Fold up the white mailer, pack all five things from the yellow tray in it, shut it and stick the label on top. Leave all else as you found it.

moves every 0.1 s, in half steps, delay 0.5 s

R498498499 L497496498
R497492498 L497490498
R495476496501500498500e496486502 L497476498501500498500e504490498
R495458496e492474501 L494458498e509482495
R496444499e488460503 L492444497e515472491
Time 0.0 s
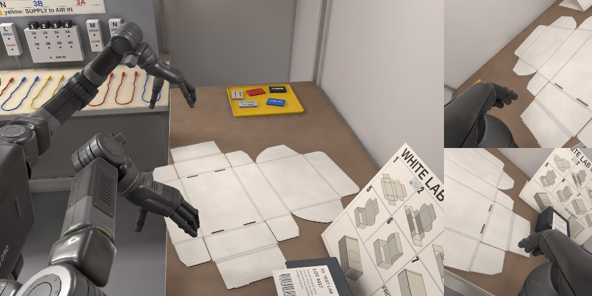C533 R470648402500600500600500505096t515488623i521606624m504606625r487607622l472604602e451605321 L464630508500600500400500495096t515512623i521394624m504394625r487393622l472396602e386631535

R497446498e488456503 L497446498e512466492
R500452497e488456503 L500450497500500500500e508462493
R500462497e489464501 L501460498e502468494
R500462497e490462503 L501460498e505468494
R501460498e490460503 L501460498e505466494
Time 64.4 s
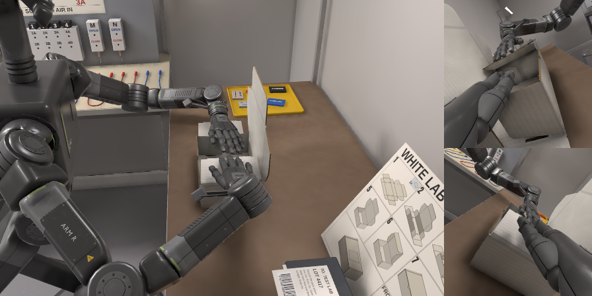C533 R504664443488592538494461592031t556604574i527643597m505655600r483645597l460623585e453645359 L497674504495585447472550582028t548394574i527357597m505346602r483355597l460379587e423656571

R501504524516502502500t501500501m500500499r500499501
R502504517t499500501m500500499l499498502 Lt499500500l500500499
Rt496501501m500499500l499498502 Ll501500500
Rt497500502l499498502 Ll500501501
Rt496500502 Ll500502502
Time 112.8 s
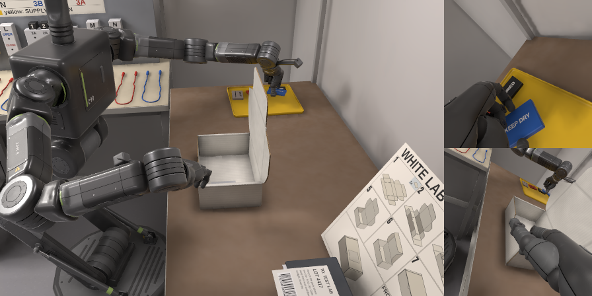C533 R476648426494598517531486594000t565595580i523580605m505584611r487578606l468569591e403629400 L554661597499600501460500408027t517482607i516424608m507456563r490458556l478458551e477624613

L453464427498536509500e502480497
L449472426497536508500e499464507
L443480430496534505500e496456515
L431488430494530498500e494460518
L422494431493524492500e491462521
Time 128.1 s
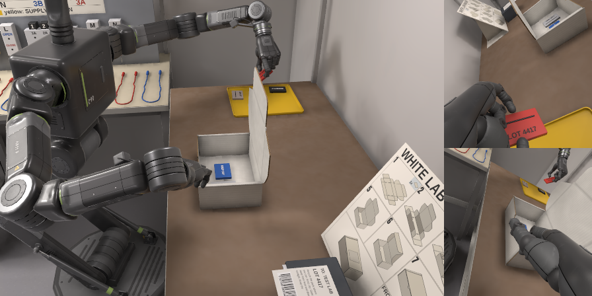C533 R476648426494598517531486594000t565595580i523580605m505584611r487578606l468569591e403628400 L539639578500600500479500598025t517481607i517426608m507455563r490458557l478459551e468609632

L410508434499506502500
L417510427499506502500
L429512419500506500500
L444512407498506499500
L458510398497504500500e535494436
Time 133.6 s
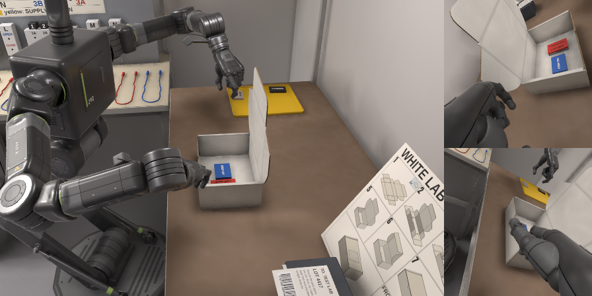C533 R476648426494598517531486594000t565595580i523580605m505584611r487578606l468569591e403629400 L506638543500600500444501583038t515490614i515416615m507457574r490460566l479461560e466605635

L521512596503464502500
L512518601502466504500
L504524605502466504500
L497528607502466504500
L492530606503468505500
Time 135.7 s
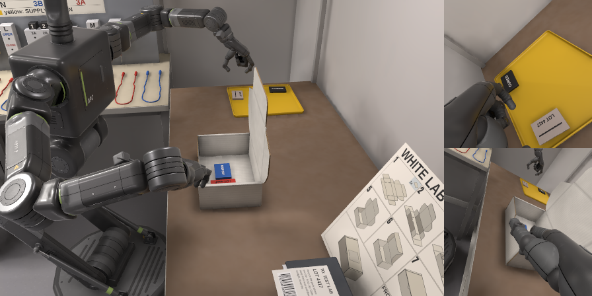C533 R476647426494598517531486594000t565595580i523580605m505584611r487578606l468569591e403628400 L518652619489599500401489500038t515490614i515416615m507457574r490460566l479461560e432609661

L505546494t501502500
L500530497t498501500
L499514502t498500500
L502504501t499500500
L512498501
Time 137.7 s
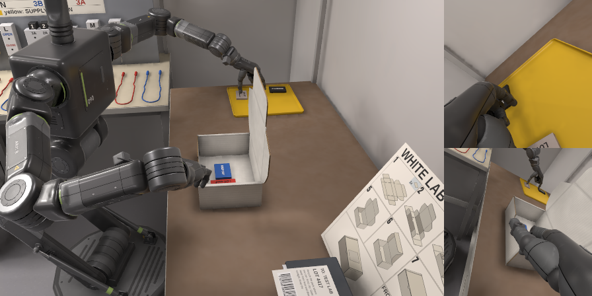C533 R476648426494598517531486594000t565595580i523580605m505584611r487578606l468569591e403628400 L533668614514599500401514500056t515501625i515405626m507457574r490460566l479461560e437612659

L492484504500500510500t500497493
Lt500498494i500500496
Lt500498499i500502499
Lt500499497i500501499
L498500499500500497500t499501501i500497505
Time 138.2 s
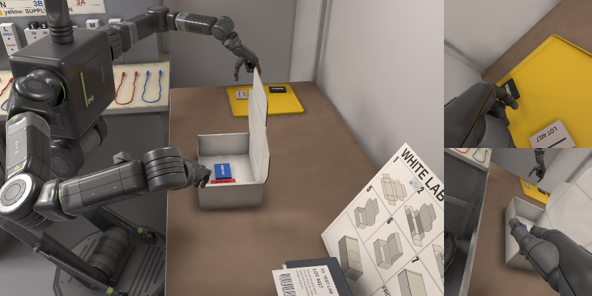C533 R476647426494598517531486594000t565595580i523580605m505584611r487578606l468569591e403628400 L527657618492600500400492499043t515494623i515415621m506457574r490460565l478460559e438609658

L499508494500500487500t500506507i500490510
L503518490500500477500t500510509i500488509
L503524487501500470500t498508507
L501528486501500470500t501504502
L499538489501500480500t502502501
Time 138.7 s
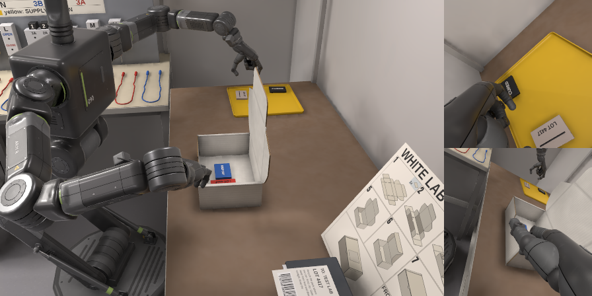C533 R476647426494598517531486594000t565595580i523580605m505584611r487578606l468569591e403628400 L526656618490599500401490499038t515490615i515417615m506457574r490460566l479461560e438609658

L500544490499500489500t502502500
L501538496t499502500
L501528498
L500514500t499500500
L500504500
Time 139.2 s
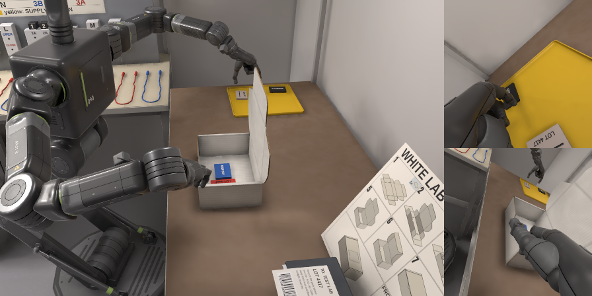C533 R476647426494598517531486594000t565595580i523580605m505584611r487578606l468569591e403628400 L528662615511599500401511499054t515500624i515404625m506457574r490460566l479461560e433611660

L507498501
L516498500
L521498499
L523498500
L522498502
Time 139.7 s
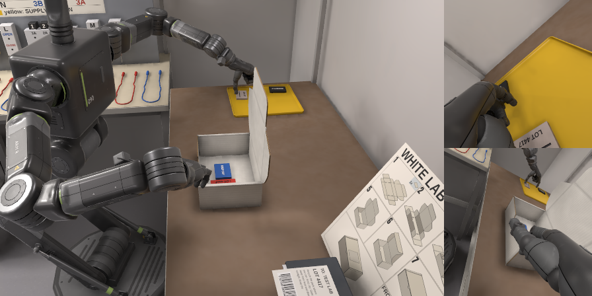C533 R476647426494598517531486594000t565595580i523580605m505584611r487578606l468569591e403628400 L528670614514599500401514499056t515502624i515404625m506457574r490460566l479461560e434612660

L517498501
L510498500
L503496500
L497490500
L494482501t500497500i500504500
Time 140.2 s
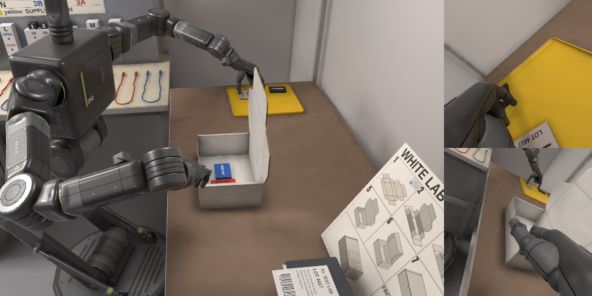C533 R476648426494598517531486594000t565595580i523580605m505584611r487578606l468569591e403628400 L533670614514599500401514499056t515502624i515404625m506457574r490460566l479461560e437613659

L489474504500500503500i500504501
L483464509501500508500t500492501i500509501m500500497r500500498l500500498
L476454514500500513500t500497500i500504498m499500500r500501500l500501500
L473450515500500516500t500497497i500505492m500500501r500500501
L477456513500500513500t500498496i500502492m500500502r500500501l500500501
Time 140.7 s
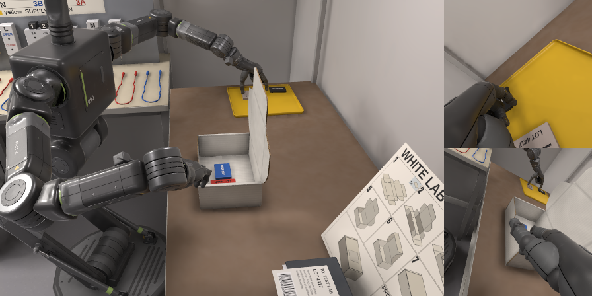C533 R476648426494598517531486594000t565595580i523580605m505584611r487578606l468569591e403628400 L535669614514599500401514499056t515502624i515404625m506457574r490460566l479461560e439613658

L484468510500502510500t500496493i500503492
L491484505t500496493
Lt500496493
Lt500497499i500503499m500500499
Lt499499498i500500499m500500499
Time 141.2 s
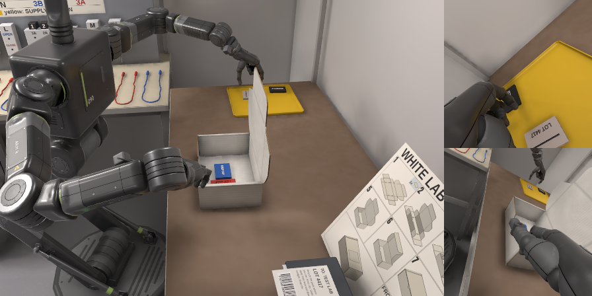C533 R476647426494598517531486594000t565595580i523580605m505584611r487578606l468569591e403628400 L530660617506600500400506499046t515496624i515413623m506457574r490460566l479461559e436611659

L498500499t500500499m500500499
L500510497i500499500m500500501
L502526491m500500501
L501544486
L502556484500502500500e511500496
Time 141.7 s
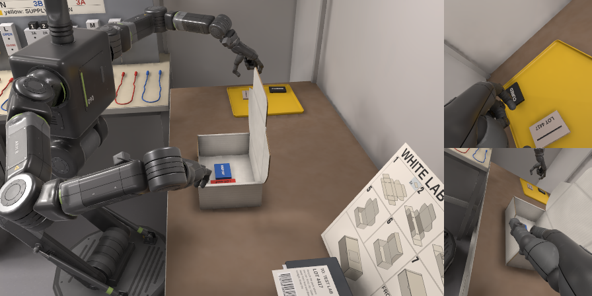C533 R476647426494598517531486594000t565595580i523580605m505584611r487578606l468569591e403628400 L528656618501600500400501500038t515490615i515417615m506457574r490460566l479461560e435610660

L500558487e508502496
L501552493
L498546496
L498532499t500498496i500503496
L499518502t501492492i501508492
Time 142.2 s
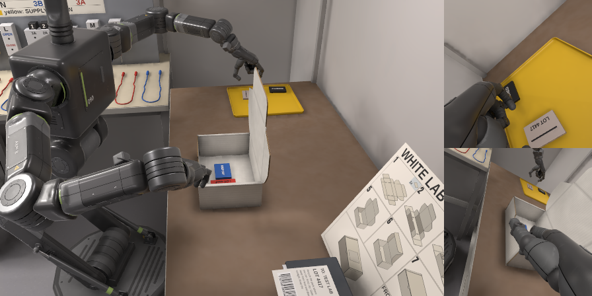C533 R476647426494598517531486594000t565595580i523580605m505584611r487578606l468569591e403628400 L529663616501600500400501500038t515489614i515417615m506457575r490460566l479461560e437611659

L499512502t502488493i502511494
L498510499t502489496i502510497
L498508499t500498499i500502499m500500499
L498506499t500497499i500503498m500500497r500500498l500500498
Lr500500497
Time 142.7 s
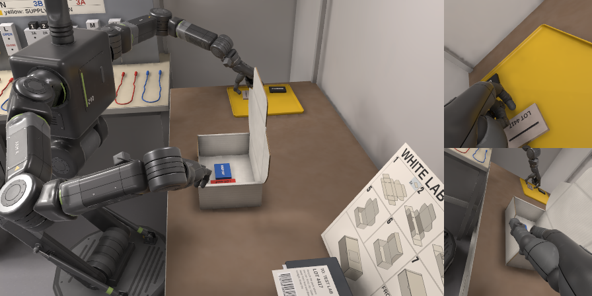C533 R476647426494598517531486594000t565595580i523580605m505584611r487578606l468569591e403628400 L529675615501600500400501501036t515488612i515419613m506457575r490460566l479461560e439612658

Lt500496499i500504499m500500497l501500497
L497504500m500500497r500500497
Li501505499m500500497r500500497l501499498
Lt501495499m500500497l500500498
Lt501494499i501506499m500500497r500500497l500500498
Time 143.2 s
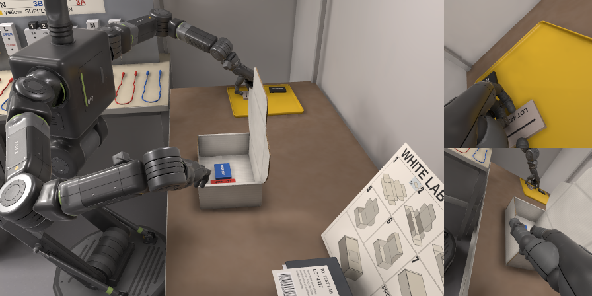C533 R475647426494598517531486594000t565595580i523580605m505584611r487578606l468569591e403628400 L529677615502600500400502501025t516481607i516426607m506457574r490460566l479461559e439613658

Li501507499m500500497l500500498
L498502499
L498490499m500500497r500499498l500499498
L498472499
L499446502
L498426499m500499498r500499498l500499498
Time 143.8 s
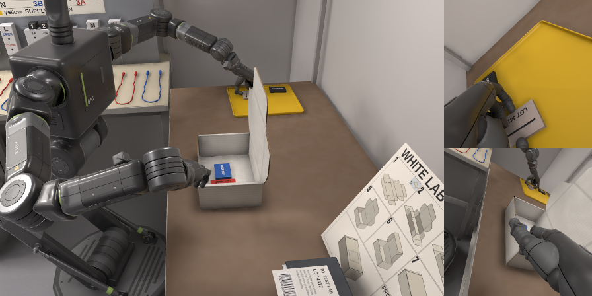C533 R475647426494598517531486594000t565595580i523580605m505584611r487578606l468569591e403628400 L529677615502600500400502501025t516481606i517426607m506456568r490460561l479460555e439613658

L498410493
L500398484500498500500
L502406456r499499499
L503420426
L504440404e560478463
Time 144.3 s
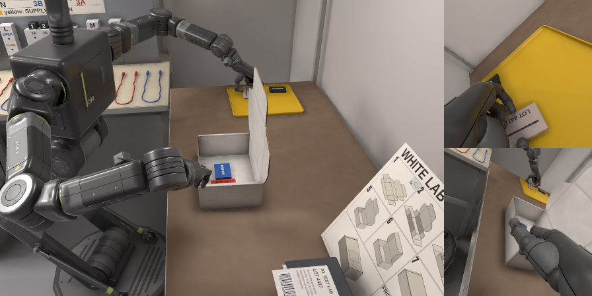C533 R476648426494598517531486594000t565595580i523580605m505584611r487578606l468569591e403628400 L529672615501600500400501501025t517481607i517426608m506456564r490459558l478459552e438612658

L506456395500498503500e566476455
L504464391e572480445
L503468393e566480442
L497468391
L484472391500498500500
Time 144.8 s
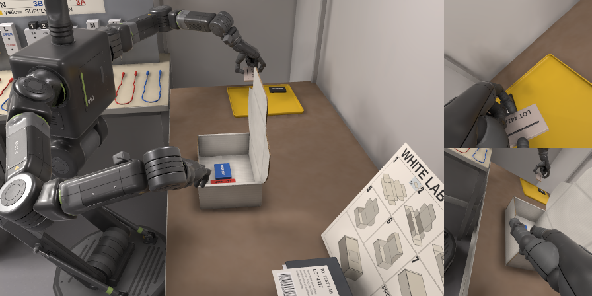C533 R476647426494598517531486594000t565595580i523580605m505584611r487578606l468569591e403628400 L529649606502600500400502500025t517481607i517426608m506455563r490458556l478459551e443608656

L468482396
L455486398e541480445
L438494408500498500500
L425502418
L420508421
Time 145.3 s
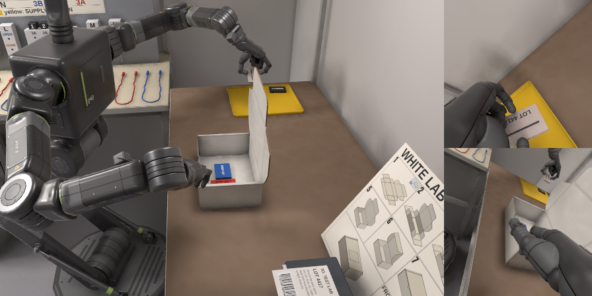C533 R476647426494598517531486594000t565595580i523580605m505584611r487578606l468569591e403628400 L530638574500600500400500499025t517481607i517426608m506455563r490458556l478458551e463602638

L421512422499498502500
L432514415
L445514405500498500500e536492406
L462514396e533490394
L476512395e526494390
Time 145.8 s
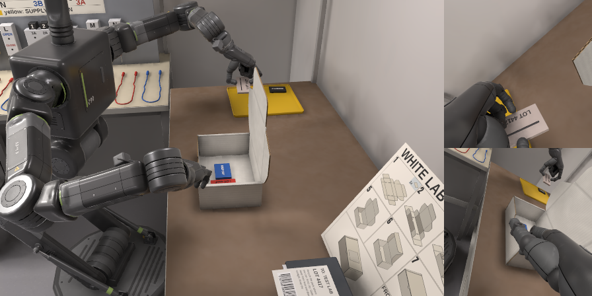C533 R476648426494598517531486594000t565595580i523580605m505584611r487578606l468569591e403628400 L515637549500600500400500497025t517481607i517426608m506455563r490458556l478458551e472598624

L486512392e518498387
L495512394498500499500
L500512390
L502514392498498499500
L502534404
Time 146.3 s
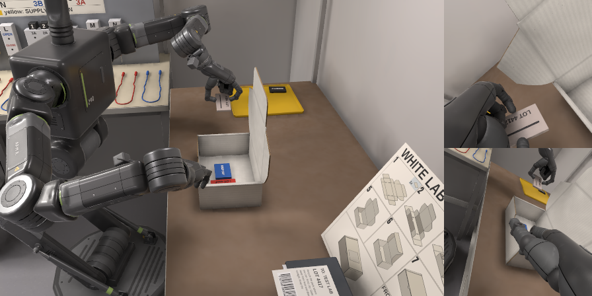C533 R476648426494598517531486594000t565595580i523580605m505584611r487578606l468569591e403628400 L501641524500600500400500495025t517481607i517426608m506455563r490458556l478458551e481597599

L501558424e489530420
L499584456e493540451
L500596484
L500590503t499493498r500499500
L501576506
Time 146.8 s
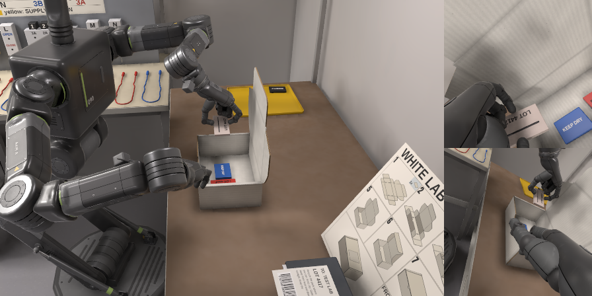C533 R476648426494598517531486594000t565595580i523580605m505584611r487578606l468569591e403628400 L500645497500600500400500495025t517481607i517426608m506455563r490458556l478458551e482598575

L499554504
L497536500
L499516502
L498504503
hold
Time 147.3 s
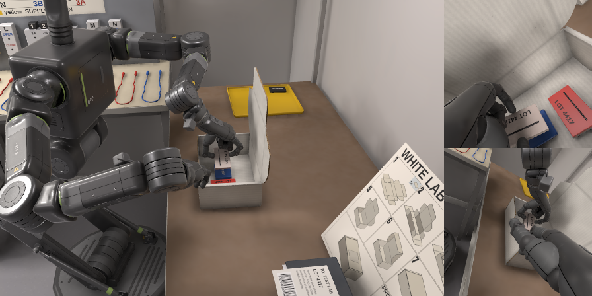C533 R476648426494598517531486594000t565595580i523580605m505584611r487578606l468569591e403628400 L500666486501600500400501494025t517481607i517426608m506455563r490458556l478458551e480609564

hold
L499500504t500495499i501505498
L498498503t500498500i500502500
L498494503501500498500t500501500i500499500
L498490503t499502500
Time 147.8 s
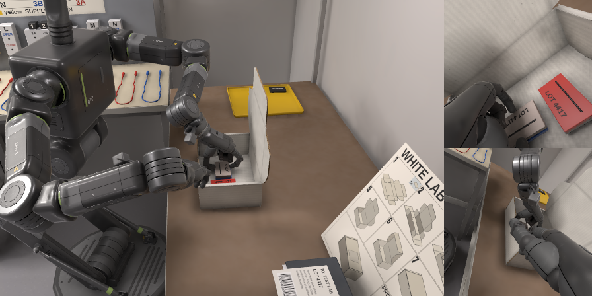C533 R475648426494598517531486594000t565595580i523580605m505584611r487578606l468569591e403628400 L501674486501600500400501494025t516481607i517426608m506455563r490457556l478458551e480615563

L499486502500500500500t498502501i500497500
L500480503t499506505i499494504m500501504r500501502l500501501e501484498
L499468504t500506506i499492507m500501506r500501504l501502506
L498452503i499494506l500501504
L499428502t500503503m500500506r500502506l500501503
L499408504t500502502m500500506r500501505l500500502
L497400523500498500500r500501505e500444516
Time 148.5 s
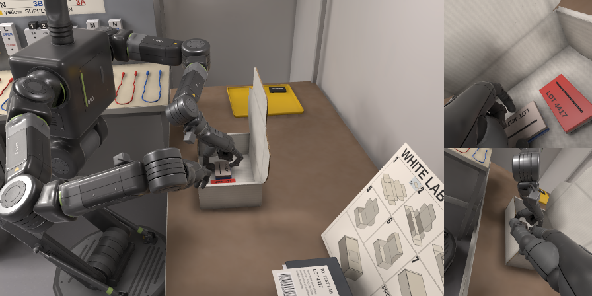C533 R476648426494598517531486594000t565595580i523580605m505584611r487578606l468569591e403628400 L501673486501600500400501494028t515483607i517424608m506455563r490457556l478459551e480613563

L497408546500492500500m500500503r500500502e502446532
L497434574500486500500r500500502l501500502e506464553
L496464599499480502500e505464571
L497480613499476502500e500448581
L497484613502474501500l500500501e491440579
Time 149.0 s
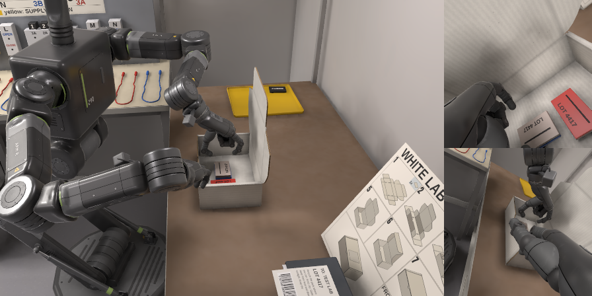C533 R476648426494598517531486594000t565595580i523580605m505584611r487578606l468569591e403628400 L501656486501600500400501494038t515489614i515417615m506457572r490460564l478460556e481603566

L502484611502474501500l500500501e485444580
L509484611500474503500e483460583
L521486609500474503500e484482582
L536484605502472501500
L552484595502468501500
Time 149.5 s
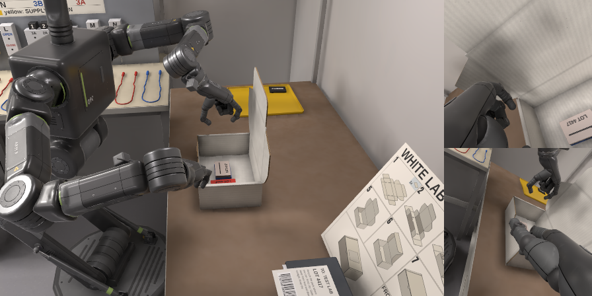C533 R476648426494598517531486594000t565595580i523580605m505584611r487578606l468569591e403628400 L500643509501600499402501478038t515490614i515417615m506457574r490460566l479460558e481590585

L564486586502464501500e482480542
L577486576500462500500e485476522
L585484567501462498500
L585490567501462498500
L581496572500464500500
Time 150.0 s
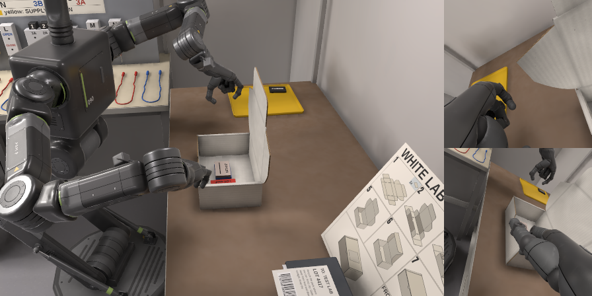C533 R476647426494598517531486594000t565595580i523580605m505584611r487578606l468569591e403628400 L506639537500600500411500455038t515490614i515417615m506457574r490460566l479460559e477585606

L575502580500464500500
L566504588501466498500e501508506
L557512596501468498500
L546516600500470497500
L536524603501472498500
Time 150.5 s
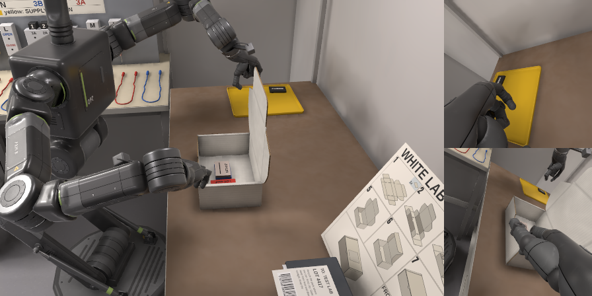C533 R476648426494598517531486594000t565595580i523580605m505584611r487578606l468569591e403628400 L525636554500600500429500429038t515490614i515417615m506457574r490460566l479460559e475583609

L531524606501472498500
L525526604501472498500e498516519
L525526604501470498500
L523526603501470498500
L522526604501472498500
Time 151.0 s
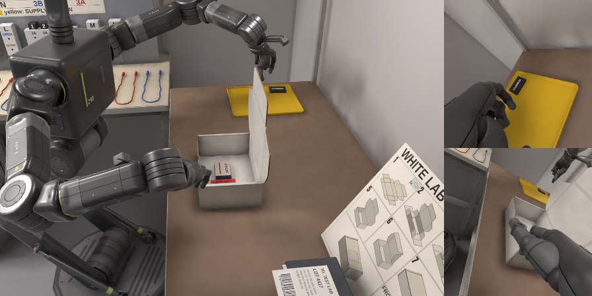C533 R476648426494598517531486594000t565595580i523580605m505584611r487578606l468569591e403628400 L543640580500600500456500410038t515490614i515417615m506457574r490460566l479460559e475589614

L523524597501474498500
L521522586501476498500
L514516562501482498500
L508508542501490498500
L503502522501494498500
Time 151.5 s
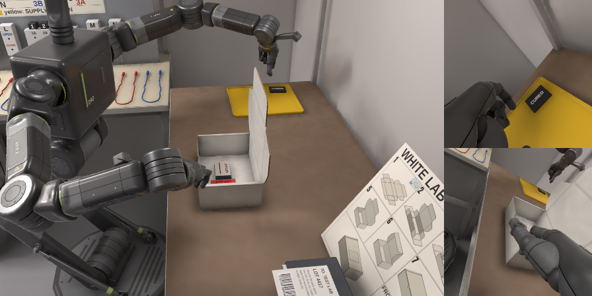C533 R476648426494598517531486594000t565595580i523580605m505584611r487578606l468569591e403628400 L551647608500600500482500402038t515490614i515417615m506457574r490460566l479460559e475595618

hold
hold
L503510492494500501500t500502503i500497504
L511524486489500501500t500505508i500492511
L517540478483500499500t500510509i500491510
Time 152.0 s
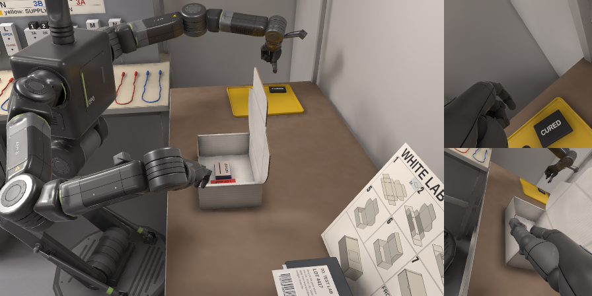C533 R476648426494598517531486594000t565595580i523580605m505584611r487578606l468569591e403628400 L555652626500600501498501400038t515490614i515417615m506457574r490460566l479460559e477599615

L519550476480498499500t499508507
L515556481484500500500t501506503i500496501
L509552489493500499500t501503501
L501540496i500498500
L497526500t500501500
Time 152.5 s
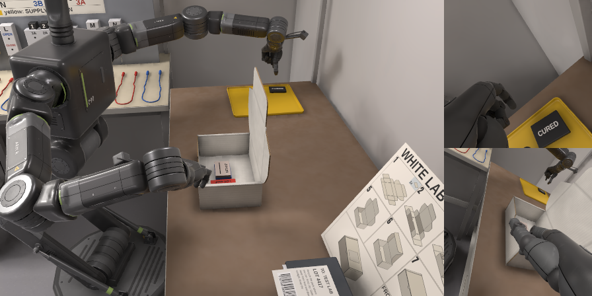C533 R476648426494598517531486594000t565595580i523580605m505584611r487578606l468569591e403628400 L557655624500600497499497400042t515492617i515413620m506457574r490460566l479460559e478601613

L496512502
L497504500t499500500
L498498493
L498498486
L498498483i500501500e503494490
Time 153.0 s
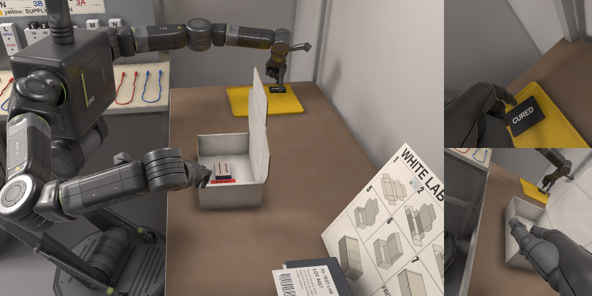C533 R476648426494598517531486594000t565595580i523580605m505584611r487578606l468569591e403628400 L560669619500599487500487401056t516501624i515405625m506457574r490460566l479460559e481610605

L498498483
L498498483
L497500485
L496498492
L497496498
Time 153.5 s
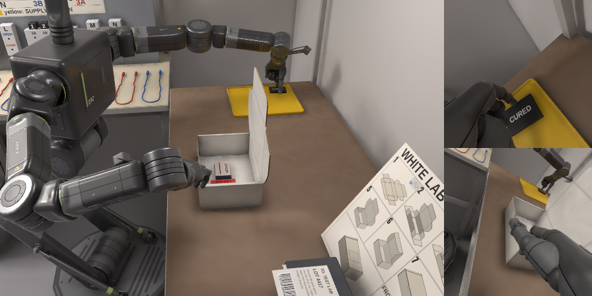C533 R476648426494598517531486594000t565595580i523580605m505584611r487578606l468569591e403628400 L560670618500599487500487401056t515502624i515404625m506457574r490460566l479460559e481611605

L498490503
L497482508t500497500i500504500
L493474512503500500500i500504501
L489466517510500500500t500492501i500509501m500500498r500500498l500500499
L484454523516500500500t500497500i500504497m500500501r500501500l500500501
